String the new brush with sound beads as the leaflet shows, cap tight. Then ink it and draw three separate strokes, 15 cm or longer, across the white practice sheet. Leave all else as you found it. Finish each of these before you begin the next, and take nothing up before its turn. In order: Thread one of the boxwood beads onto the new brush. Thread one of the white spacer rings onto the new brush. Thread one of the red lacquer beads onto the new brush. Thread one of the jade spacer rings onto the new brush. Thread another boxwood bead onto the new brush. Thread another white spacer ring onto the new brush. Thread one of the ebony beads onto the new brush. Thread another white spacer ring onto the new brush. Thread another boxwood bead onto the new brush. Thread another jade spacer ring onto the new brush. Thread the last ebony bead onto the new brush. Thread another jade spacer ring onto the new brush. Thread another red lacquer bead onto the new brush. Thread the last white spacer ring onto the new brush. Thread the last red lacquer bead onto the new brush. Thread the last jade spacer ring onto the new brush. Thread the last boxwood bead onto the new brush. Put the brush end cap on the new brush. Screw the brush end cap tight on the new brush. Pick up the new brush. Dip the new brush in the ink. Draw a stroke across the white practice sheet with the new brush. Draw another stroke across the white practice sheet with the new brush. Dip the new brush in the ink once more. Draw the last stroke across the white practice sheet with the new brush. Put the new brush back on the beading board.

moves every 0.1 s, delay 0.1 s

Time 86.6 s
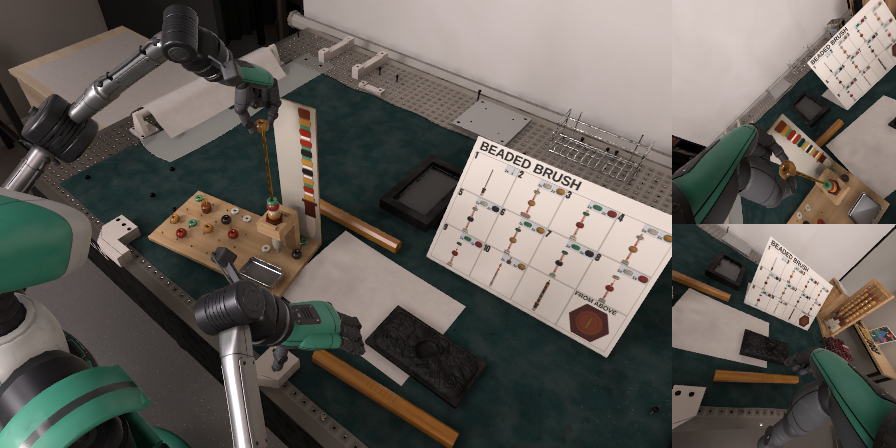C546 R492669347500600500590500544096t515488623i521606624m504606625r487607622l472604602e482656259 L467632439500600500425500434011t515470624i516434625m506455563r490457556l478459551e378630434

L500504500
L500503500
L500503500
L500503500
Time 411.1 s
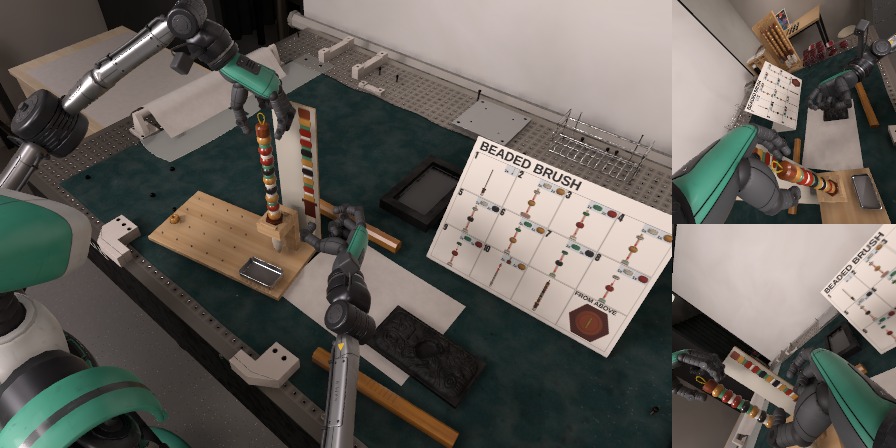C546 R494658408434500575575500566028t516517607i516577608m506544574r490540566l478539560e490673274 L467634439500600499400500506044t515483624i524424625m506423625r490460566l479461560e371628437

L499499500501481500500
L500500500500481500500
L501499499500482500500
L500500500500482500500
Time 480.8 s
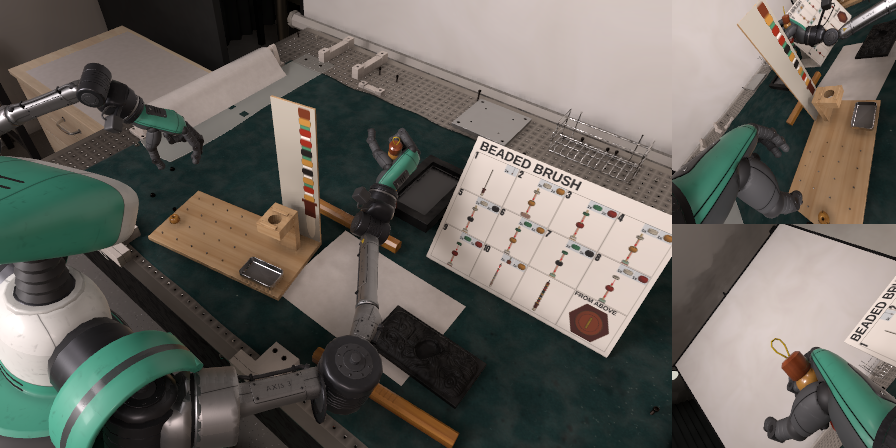C546 R529653468476467591592461510018t516508624i520542564m505540565r486538564l481522570e505679341 L415669460500600500407500464056t515489624i524418625m506418625r490460566l479461559e314652452

hold
hold
hold
hold
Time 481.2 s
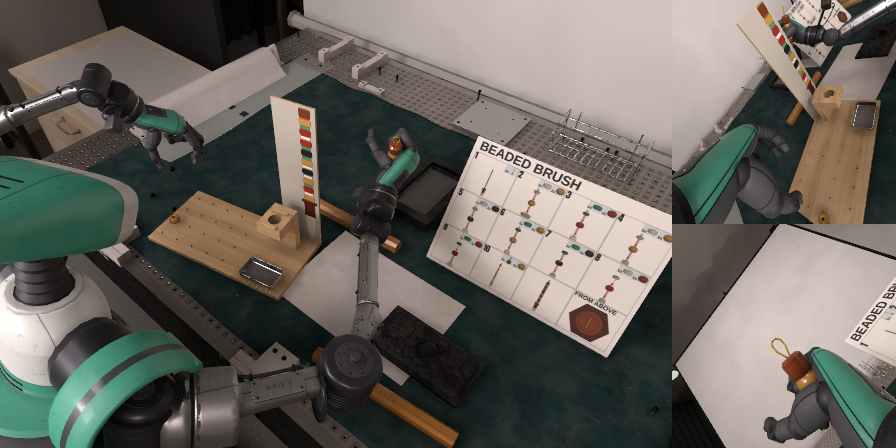C546 R529653468476467591592461510018t516508624i520542564m505540565r486538564l481522570e505679341 L415669460500600500407500464056t515489624i524418625m506418625r490460566l479461559e314652452

hold
hold
hold
hold
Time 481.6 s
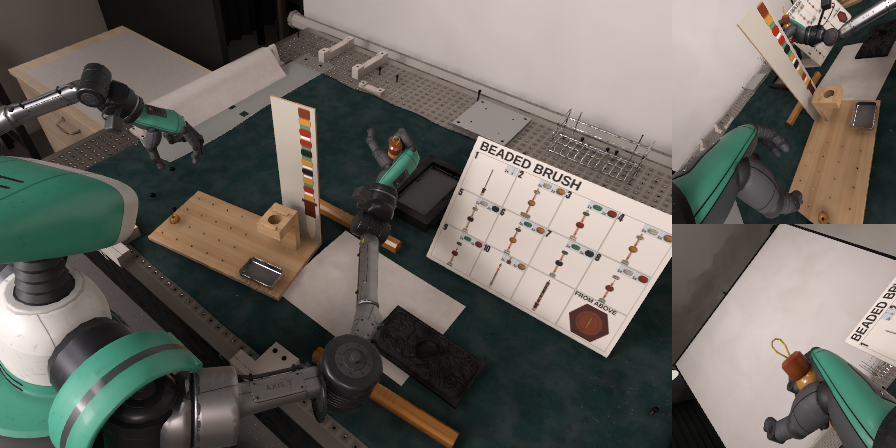C546 R529653468476467591591461510018t515508624i520542564m505540565r486538564l481522570e505679341 L415669460500600500407500464056t515489624i524418625m506418625r490460566l479461559e314652452

hold
hold
hold
hold
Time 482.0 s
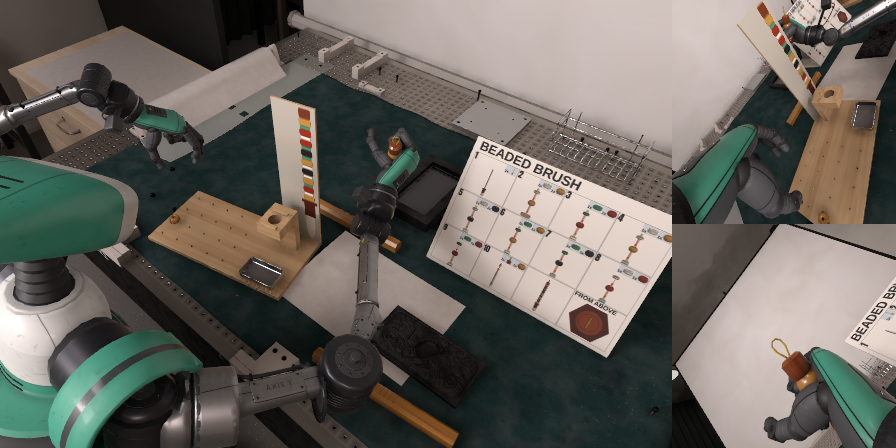C546 R529653468476467591592461510018t515508624i520542564m505540565r486538564l481522570e505679341 L415669460500600500407500464056t515489624i524418625m506418625r490460566l479461559e314652452

hold
hold
hold
hold
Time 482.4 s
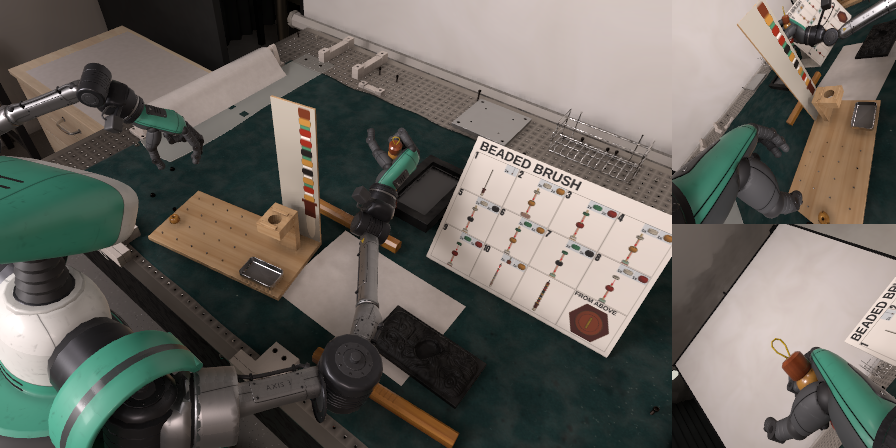C546 R529653468476467591592461510018t515508624i520542564m505540565r486538564l481522570e505679341 L415669460500600500407500464056t515489624i524418625m506418625r490460566l479461559e314652452

hold
hold
hold
hold
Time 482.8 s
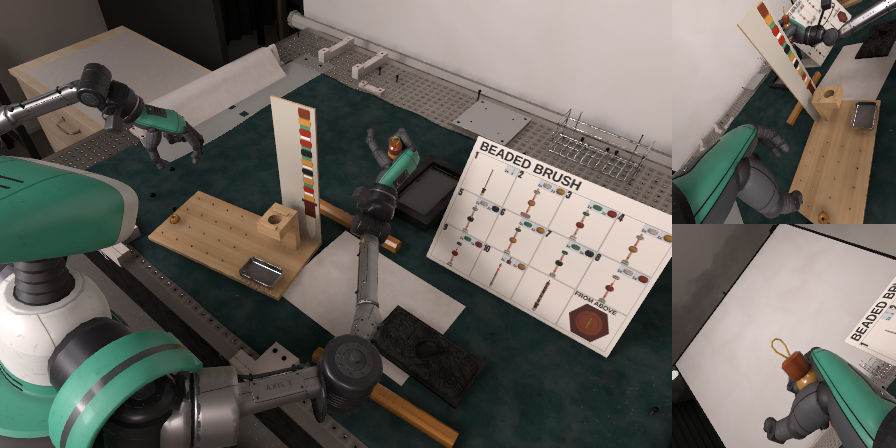C546 R529653468476467591592461510018t515508624i520542564m505540565r486538564l481522570e505679341 L415669460500600500407500464056t515489624i524418625m506418625r490460566l479461559e314652452

hold
hold
hold
hold
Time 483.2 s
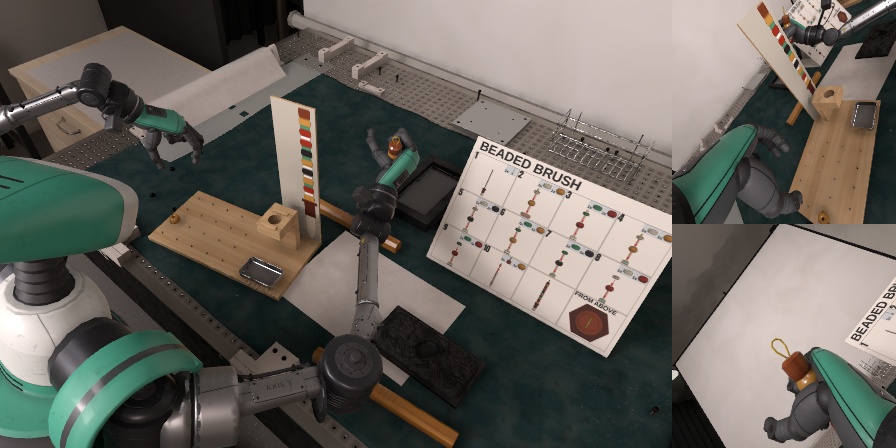C546 R529653468476467591592461510018t515508624i520542564m505540565r486538564l481522570e505679341 L415669460500600500407500464056t515489624i524418625m506418625r490460566l479461559e314652452

hold
hold
hold
hold
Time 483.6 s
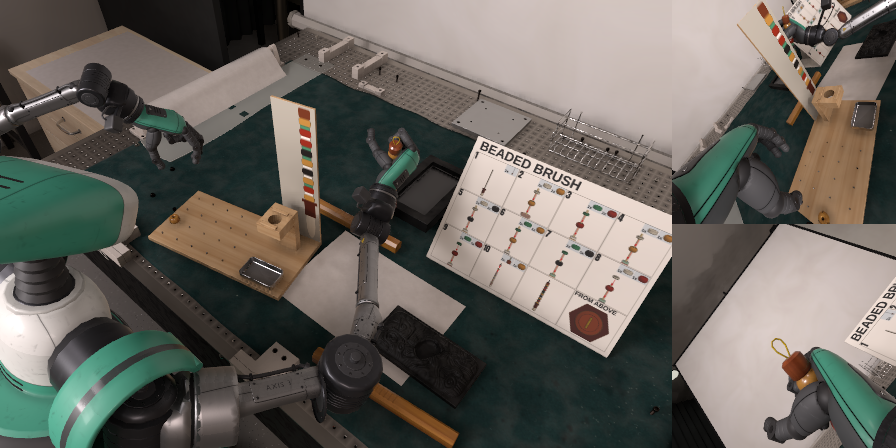C546 R529653468476467591591461510018t515508624i520542564m505540565r486538564l481522570e505679341 L415669460500600500407500464056t515489624i524418625m506418625r490460566l479461559e314652452

hold
Ri500497503m500498505r503499505l503506502
Ri500498504m500501508r503501508l504506509
Ri501498504m500501508r503501508l502505509
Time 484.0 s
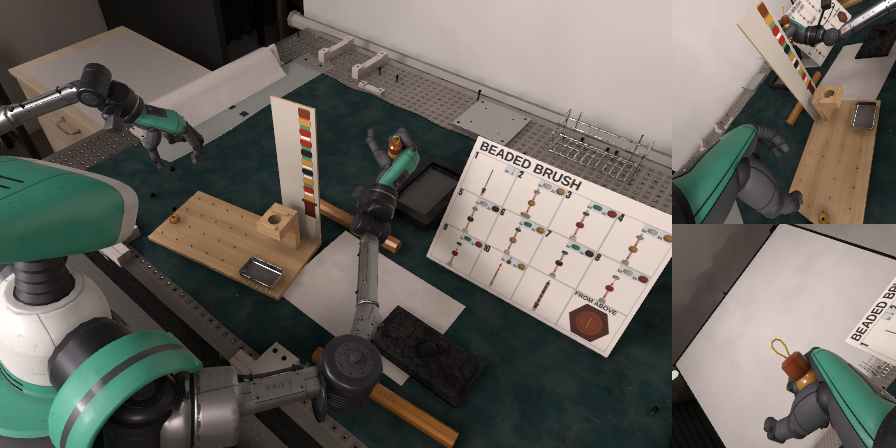C546 R529653468476467591592461510015t515510624i520540567m505539570r489537568l482526573e505679341 L415669460500600500407500464056t515489624i524418625m506418625r490460566l479461559e314652452

Ri500498503m500501508r501500507l499505509
Ri500498503r500499505l499506509
Ri500498503m500499505r500499504l499506509
Ri500498503m500498504r500499504l500507508
